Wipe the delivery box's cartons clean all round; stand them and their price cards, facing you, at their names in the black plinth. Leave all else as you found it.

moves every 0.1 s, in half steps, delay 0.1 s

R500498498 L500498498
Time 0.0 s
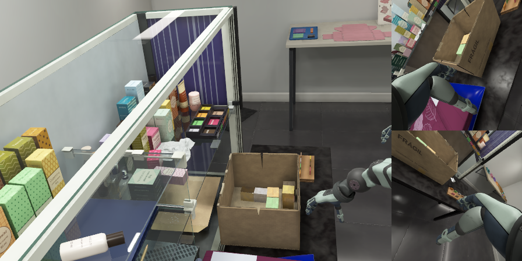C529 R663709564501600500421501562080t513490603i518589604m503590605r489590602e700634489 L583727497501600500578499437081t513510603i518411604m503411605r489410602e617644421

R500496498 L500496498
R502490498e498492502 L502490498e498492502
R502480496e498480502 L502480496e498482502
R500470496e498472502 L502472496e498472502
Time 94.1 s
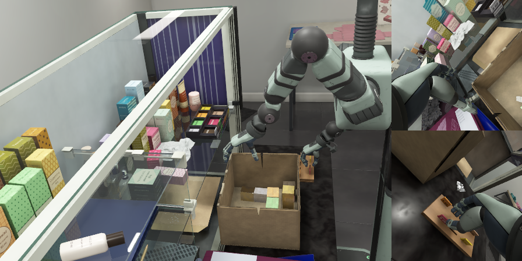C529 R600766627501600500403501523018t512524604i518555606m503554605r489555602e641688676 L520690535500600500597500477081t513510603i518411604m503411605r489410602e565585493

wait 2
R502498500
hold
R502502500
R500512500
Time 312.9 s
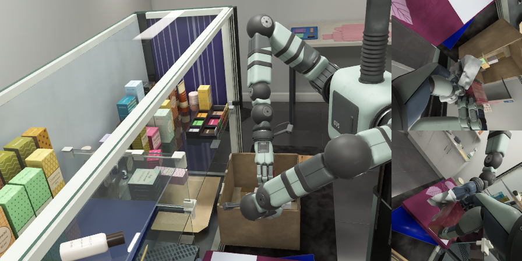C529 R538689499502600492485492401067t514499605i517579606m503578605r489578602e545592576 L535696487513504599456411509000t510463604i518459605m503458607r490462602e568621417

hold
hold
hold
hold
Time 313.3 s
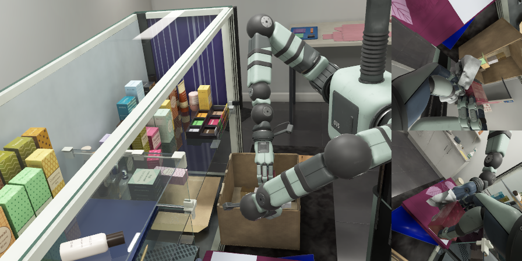C529 R538689499502600492485492401067t514499605i517579606m503578605r489578602e545592576 L535696487513504599456411509000t510463604i518459605m503458607r490462602e568621417

hold
hold
hold
hold
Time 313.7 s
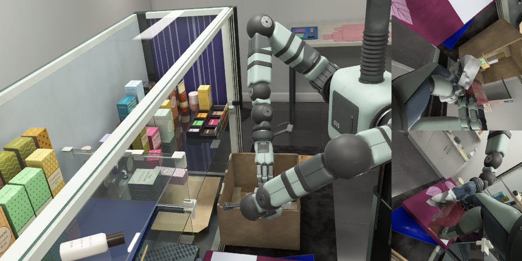C529 R538689499502600492485492401067t514499605i517579606m503578605r489578602e545592576 L535696487513504599456411509000t510463604i518459605m503458607r490462602e568620417

L488502507
L479506510500502500500
L498504506
L524498502
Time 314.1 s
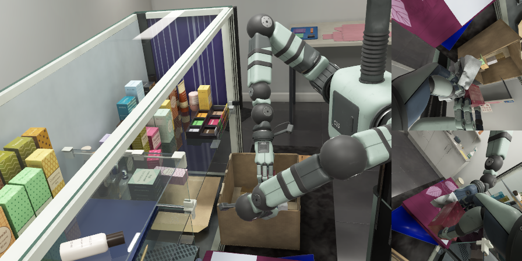C529 R538689499502600492485492401067t514499605i517579606m503578605r489578602e545592576 L532697488514504599455411510000t510463604i518459605m503458607r490462602e566622419

L538494499
L538494499
L510498503
L480502507
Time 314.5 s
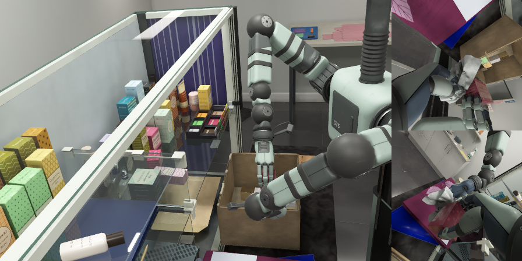C529 R538689499502600492485492401067t514499605i517578606m503578605r489578602e545591576 L538696487514504599456411510000t510463604i518459605m503458607r490462602e568620417

L465502509
L469502508
L498500504
L526494500
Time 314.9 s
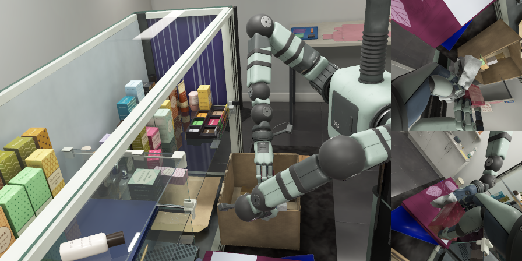C529 R538690499502600492485492401067t514499605i517578606m503578605r489578602e545591576 L532697488514504599455411510000t510463604i518459605m503458607r490462602e566622419

L540490499
L538492499
L508496503
L478500508
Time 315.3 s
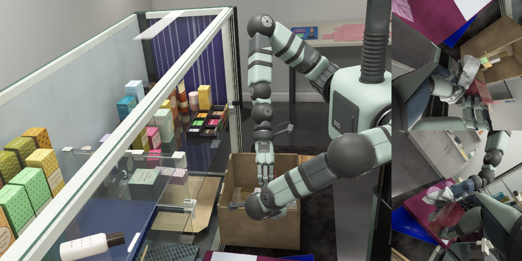C529 R538689499502600492485492401067t514499605i517578606m503578605r489578602e545591576 L538696487514504599456411510000t510463604i518459605m503458607r490462602e569620417

L465502511
L466502506
L479498487
R506498502500496502500 L494496470504502504500
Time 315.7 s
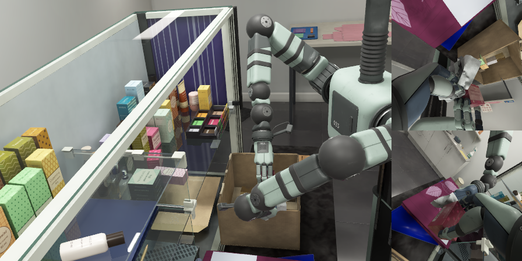C529 R538689499502600492485492401067t514499605i517579606m503578605r489578602e545591576 L530696487514504599455411510000t510463604i518459605m503458607r490462602e566622419

R512500505503480512500 L499500480520518523500
R517504507504462522500 L500504500537538541500
R517506509504452526500 L499504508538548551500
R517506511504450526500 L499500510532550556500
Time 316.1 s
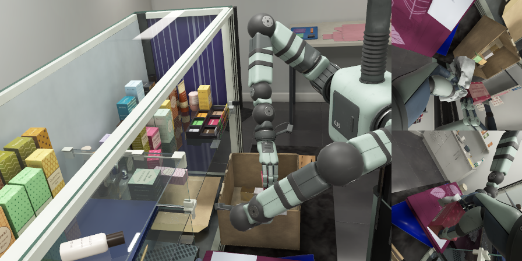C529 R540690500490599493511494401067t514499605i517579606m503578605r489578602e545591575 L531696484539489592481402496000t510463604i518459605m503458607r490462602e563627421

R517506513504452526500 L504486530524550560500
R519506513504452526500 L512470549517552563500
R521504513504452526500 L510460557507552564500
R519504511504456526500 L504462552500546560500
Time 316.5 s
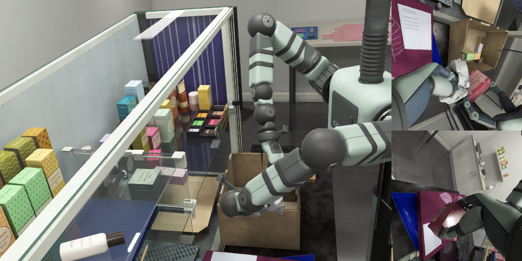C529 R543692502474596490547503412067t514499605i517579606m503578605r489578602e546589573 L533692492573505568524405481000t510463604i518459605m503457607r490462602e558618433

R513502507503472516500 L502476532499528536500
L503492510499510512500
hold
hold
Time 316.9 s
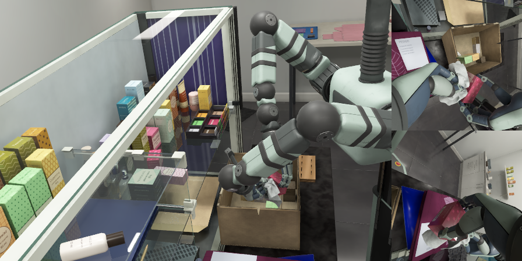C529 R544692503469594487557508418067t514499605i517579606m503578605r489578602e547589571 L533689496580518558537410478000t510463604i518459605m503457607r490462602e558611439

hold
hold
R504496504
L504498502
